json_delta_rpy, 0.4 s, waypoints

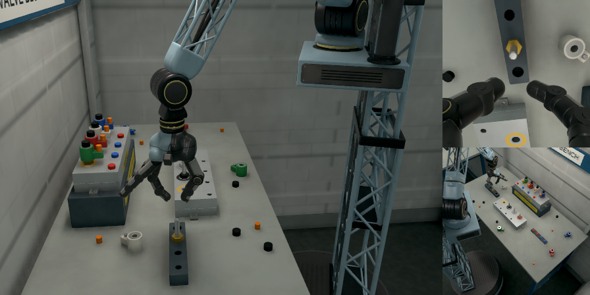R 443 559 157, -1 0 -100, 99 15 -1, 25, tips 0 -26 175, 30 125 157, 0 23 178, -30 125 157. Base. Camera 123 1445 684, 20 -90 -39, -97 -23 1

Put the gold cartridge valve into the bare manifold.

{"arm": {"position": {"x": -6.6, "y": 25.1, "z": -29.5}, "rotation": {"roll": 0.1, "pitch": -0.2, "yaw": 10.4}, "grip": 0.17, "thumb": {"thumb_x": 0.0, "thumb_y": -0.3, "thumb_z": 0.3}, "index": {"index_x": 0.0, "index_y": -0.3, "index_z": -0.1}, "middle": {"middle_x": 0.0, "middle_y": 1.0, "middle_z": 0.2}, "ring": {"ring_x": 0.0, "ring_y": -0.4, "ring_z": 0.0}}, "base": {"forward": 0.1, "left": 0.0, "turn_left": 0.0}}
